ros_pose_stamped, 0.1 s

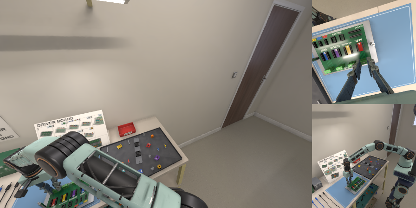R 477 486 51, 0 0 -100, 1 100 0, 22. Base. Camera 2 96 741, 78 -38 -51, -44 -90 0
pose: {position: {x: 0.4771, y: 0.4855, z: 0.0513}, orientation: {x: -0.006, y: -1.000, z: -0.002, w: 0.001}}
gripper: {position: 0.0217}
base: {forward: 0.0000, left: 0.0000, turn_left: 0.000}

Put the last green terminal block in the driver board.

pose: {position: {x: 0.4767, y: 0.4846, z: 0.0533}, orientation: {x: -0.006, y: -1.000, z: -0.004, w: 0.005}}
gripper: {position: 0.0367}
base: {forward: 0.0001, left: 0.0001, turn_left: 0.000}
